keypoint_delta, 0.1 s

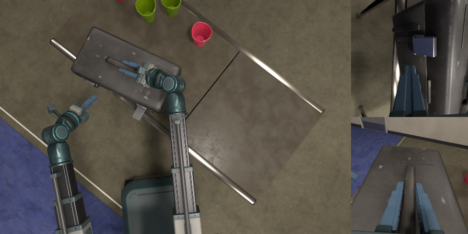R -200 979 256, -80 46 38, 43 0 90, 22. L -337 1046 143, 29 74 61, 32 -67 67, 0. Camera 1178, 0 100 6, 100 0 0

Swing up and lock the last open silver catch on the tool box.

R499500498509500519490500481 L542505474495511490494509488
